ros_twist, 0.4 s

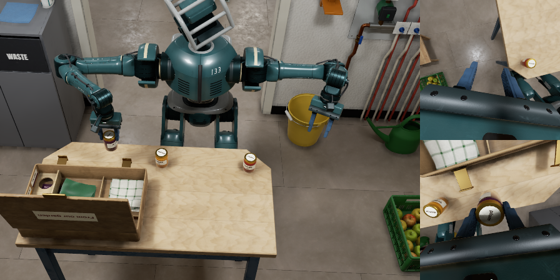R 313 -348 165, 0 0 -100, -3 -100 0, 51. L 369 441 301, 34 -16 -93, -43 -90 0, 50. Base. Camera 1552 27 1586, -66 1 -75, -2 100 3

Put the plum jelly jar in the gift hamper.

right_twist: {linear: {x: 0.059, y: -0.139, z: 0.016}, angular: {x: -0.01, y: 0.00, z: -0.53}}
right_gripper: {position: 0.043}
left_twist: {linear: {x: 0.000, y: 0.000, z: 0.000}, angular: {x: 0.00, y: 0.00, z: 0.00}}
left_gripper: {position: 0.050}
cmd_vel: {linear: {x: 0.000, y: 0.000}, angular: {z: 0.000}}
